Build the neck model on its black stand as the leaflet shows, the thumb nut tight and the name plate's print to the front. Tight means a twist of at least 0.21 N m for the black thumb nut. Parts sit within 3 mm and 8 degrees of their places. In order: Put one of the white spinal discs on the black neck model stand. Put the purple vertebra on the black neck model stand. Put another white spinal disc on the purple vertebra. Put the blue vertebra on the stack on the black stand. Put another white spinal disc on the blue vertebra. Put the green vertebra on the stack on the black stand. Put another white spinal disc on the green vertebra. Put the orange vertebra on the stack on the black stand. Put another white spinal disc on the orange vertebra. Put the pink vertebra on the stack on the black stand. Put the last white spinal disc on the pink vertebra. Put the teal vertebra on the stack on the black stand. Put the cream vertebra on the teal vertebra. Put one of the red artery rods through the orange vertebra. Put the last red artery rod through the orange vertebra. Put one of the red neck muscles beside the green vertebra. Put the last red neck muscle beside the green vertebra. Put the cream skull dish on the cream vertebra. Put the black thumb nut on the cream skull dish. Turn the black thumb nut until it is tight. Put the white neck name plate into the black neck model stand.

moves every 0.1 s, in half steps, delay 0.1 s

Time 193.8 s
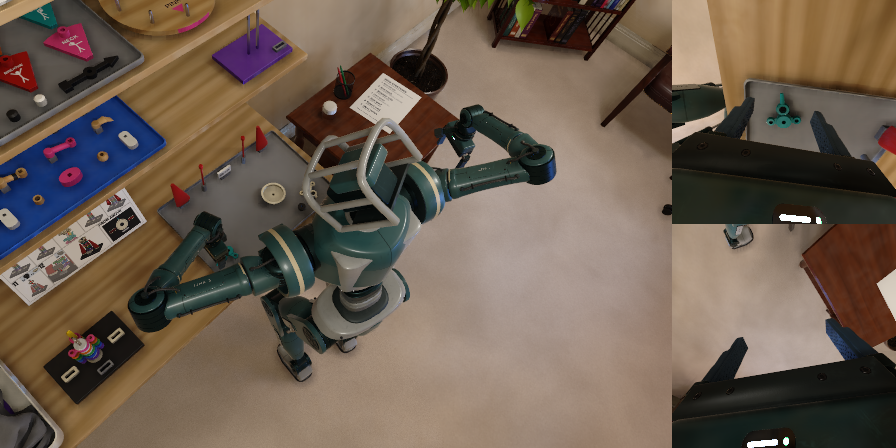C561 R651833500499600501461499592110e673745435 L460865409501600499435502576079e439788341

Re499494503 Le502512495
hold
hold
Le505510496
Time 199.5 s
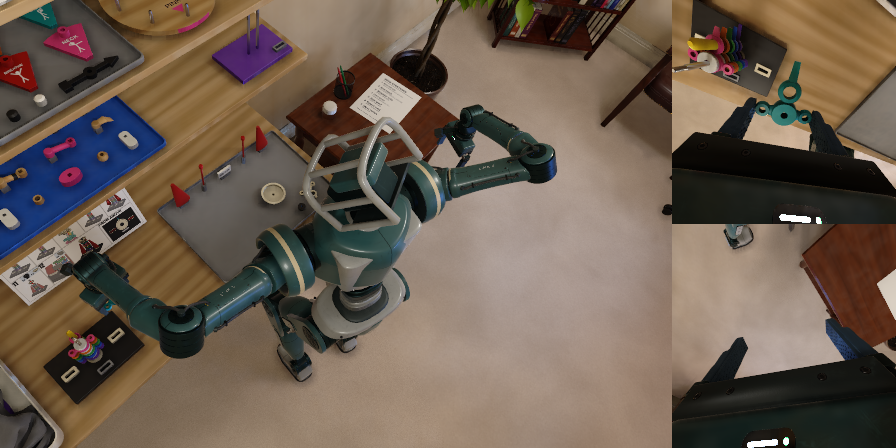C561 R651833500499600501461499592110e673744435 L401829357500600499556501583074e463753319

L414492413498524501500
L417502416498516501500
L431506430
L451508450
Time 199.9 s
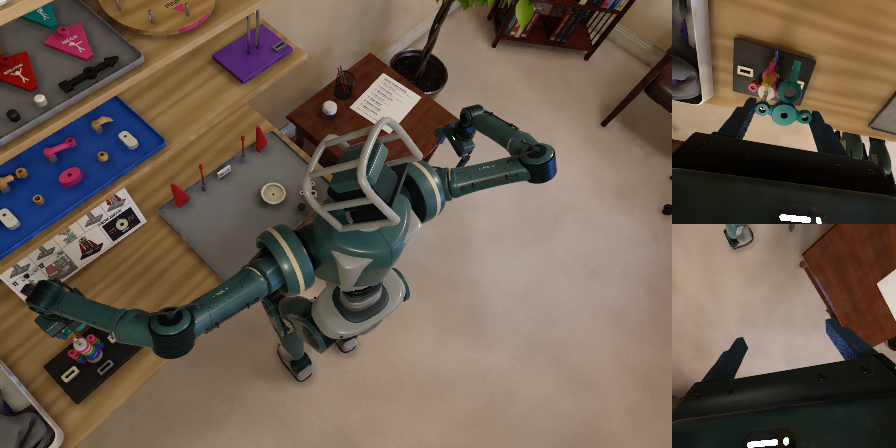C561 R651833500499600501461499592110e673744435 L386828341500600499566500575074e458759321

L473506474
hold
hold
L500500500
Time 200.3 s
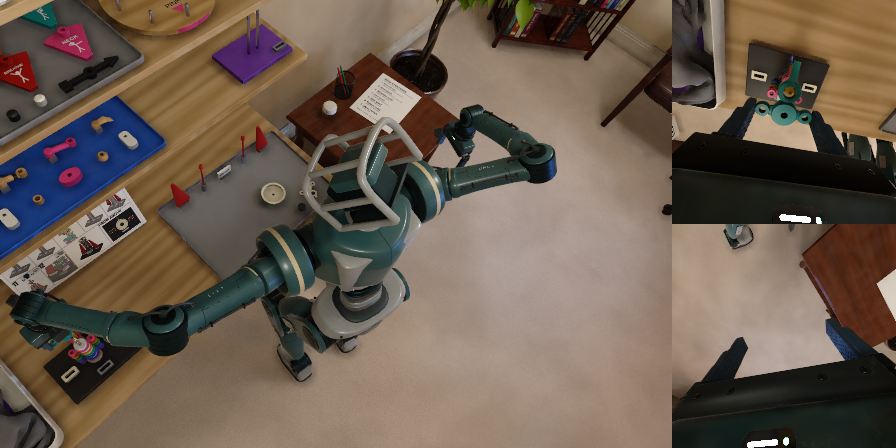C561 R651833500499600501461499592110e673744435 L381829336499600498566502575074e454763323

hold
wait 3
L506502498500502500500
L509502496
L511500496
